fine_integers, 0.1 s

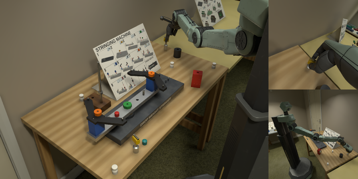R 940 36 90, 11 24 -97, 91 -42 0, 3, tips 19 41 148, 21 71 150, 8 54 76, -14 51 67. Base. Camera -672 580 895, 79 -16 -59, -19 -98 1
93965,3581,8961,-25083,-16104,-3284,257,1907,4086,14829,2121,7143,15016,834,5362,7594,-1384,5132,6741,0,0,0

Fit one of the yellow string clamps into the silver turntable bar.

93971,3582,10952,-25085,-16105,-3289,0,2351,6593,13919,2546,4709,14024,828,5309,7662,-1383,5174,6748,0,0,5
